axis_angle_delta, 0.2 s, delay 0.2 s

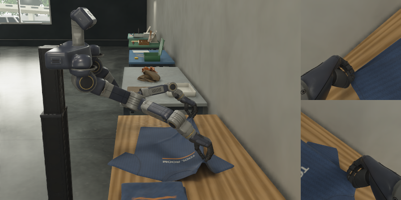R 647 -330 902, 11 -1 -99, 99 -9 11, 0, tips 17 44 122, 22 59 126, 4 58 125, -12 53 122, -28 56 109. L 703 268 902, 11 -1 -99, -99 9 -11, 0, tips 16 -44 122, 20 -60 126, 5 -58 124, -12 -54 122, -27 -55 109. Base. Camera 298 -1649 1572, 7 96 -28, 100 -7 1

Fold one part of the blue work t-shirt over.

right position: 0.6 1.2 5.0; rotation: -0.14 -0.99 0.07 5.3; gripper: 0.0; thumb: 0.1 2.0 -1.0; index: -0.2 -1.8 -0.7; middle: 0.1 -0.8 -0.3; ring: 0.0 0.0 0.0; little: 0.1 -0.1 0.0
left position: 0.0 1.3 5.0; rotation: -0.13 -0.97 0.18 5.4; thumb: 0.3 -2.1 -1.0; index: -0.1 1.7 -0.6; middle: 0.0 0.6 -0.3; ring: 0.0 0.0 0.0; little: 0.0 0.0 0.0
base: 0.0 0.0 0.0
